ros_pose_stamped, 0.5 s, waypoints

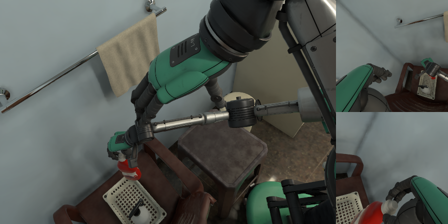R 773 -171 850, 10 0 -100, 99 -10 10, 21, tips 15 29 124, 24 66 125, 6 65 125, -10 43 56, -22 42 51. L 514 -44 1328, -3 -1 -100, -100 0 3, 96, tips 15 12 123, 21 -106 124, 4 -106 125, -13 -107 122, -28 -104 102. Camera 495 170 1611, 12 -57 -81, -99 -4 -12
right_pose: {position: {x: 0.7730, y: -0.1709, z: 0.8496}, orientation: {x: 0.740, y: 0.671, z: 0.035, w: 0.034}}
right_gripper: {position: 0.0211}
right_thumb: {thumb_x: 0.0152, thumb_y: 0.0295, thumb_z: 0.1240}
right_index: {index_x: 0.0244, index_y: 0.0662, index_z: 0.1253}
right_middle: {middle_x: 0.0064, middle_y: 0.0649, middle_z: 0.1250}
right_ring: {ring_x: -0.0104, ring_y: 0.0433, ring_z: 0.0560}
right_little: {little_x: -0.0220, little_y: 0.0417, little_z: 0.0507}
left_pose: {position: {x: 0.5136, y: -0.0435, z: 1.3280}, orientation: {x: 0.707, y: -0.707, z: -0.008, w: 0.012}}
left_gripper: {position: 0.0960}
left_thumb: {thumb_x: 0.0151, thumb_y: 0.0120, thumb_z: 0.1231}
left_index: {index_x: 0.0211, index_y: -0.1057, index_z: 0.1242}
left_middle: {middle_x: 0.0040, middle_y: -0.1062, middle_z: 0.1253}
left_ring: {ring_x: -0.0125, ring_y: -0.1069, ring_z: 0.1215}
left_little: {little_x: -0.0281, little_y: -0.1044, little_z: 0.1022}

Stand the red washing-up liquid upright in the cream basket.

right_pose: {position: {x: 0.7862, y: -0.1557, z: 0.8472}, orientation: {x: 0.740, y: 0.671, z: 0.039, w: 0.034}}
right_gripper: {position: 0.0072}
right_thumb: {thumb_x: 0.0200, thumb_y: 0.0657, thumb_z: 0.1072}
right_index: {index_x: 0.0209, index_y: 0.0452, index_z: 0.1173}
right_middle: {middle_x: 0.0050, middle_y: 0.0482, middle_z: 0.1169}
right_ring: {ring_x: -0.0101, ring_y: 0.0431, ring_z: 0.0558}
right_little: {little_x: -0.0212, little_y: 0.0405, little_z: 0.0516}
left_pose: {position: {x: 0.5115, y: -0.0435, z: 1.3285}, orientation: {x: 0.707, y: -0.707, z: -0.008, w: 0.012}}
